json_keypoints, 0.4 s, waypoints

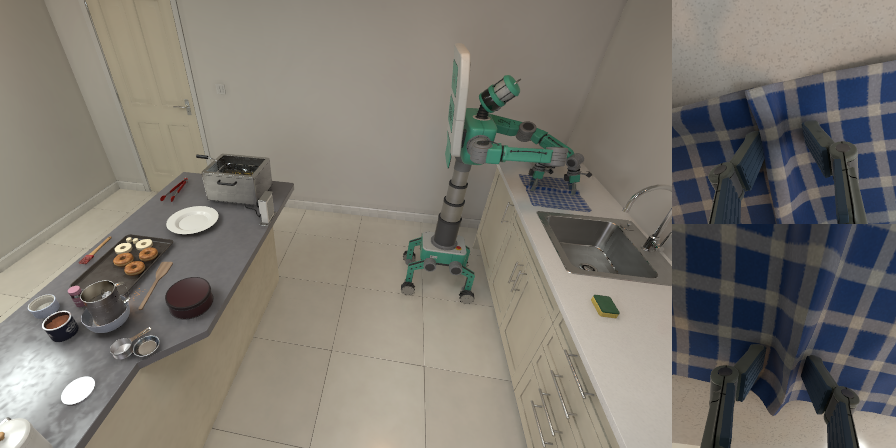R 459 -3 13, 1 0 -100, -2 -100 0, 35. L 695 -9 16, 28 0 -96, -2 -100 0, 35. Base. Camera -424 -2171 1107, -15 80 -58, 98 19 1
{"right": {"points": [458.2, -3.5, 133.4, 459.5, 24.0, 13.4, 458.4, -31.0, 13.4]}, "left": {"points": [661.6, -8.6, 130.8, 694.5, -36.5, 15.5, 695.8, 18.6, 15.7]}, "base": [0.0, 0.0, 0.000]}

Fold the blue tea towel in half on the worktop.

{"right": {"points": [452.4, -4.0, 130.8, 453.4, 14.0, 10.8, 452.7, -21.7, 10.8]}, "left": {"points": [656.1, -7.1, 127.9, 688.9, -26.5, 12.7, 689.8, 9.4, 12.5]}, "base": [0.0, 0.2, 0.000]}
